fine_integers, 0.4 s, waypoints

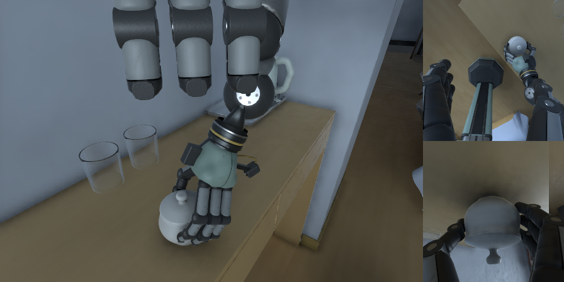R 573 -189 842, 46 15 -87, -32 95 0, 80, tips 0 -51 145, 23 41 146, 0 47 146, -23 40 146. L 562 -78 1141, 0 0 -100, 0 -100 0, 126, tips 0 76 145, 23 -74 147, 0 -74 147, -23 -74 147. Camera 571 106 1162, -12 -86 -50, -99 15 -1
57331,-18938,84230,-4288,25998,1073,8041,0,-5083,14455,2303,4098,14639,0,4728,14649,-2303,3985,14647,56235,-7766,114079,-31395,2,39,12610,0,7576,14485,2303,-7409,14653,0,-7409,14653,-2303,-7409,14653

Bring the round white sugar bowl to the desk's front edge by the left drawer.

57342,-18943,84290,-4288,25999,1054,8622,0,-5422,14438,2303,4385,14673,0,5092,14664,-2303,4249,14677,56207,-7777,114112,-31406,3,16,12610,0,7576,14485,2303,-7409,14652,0,-7409,14653,-2303,-7409,14653
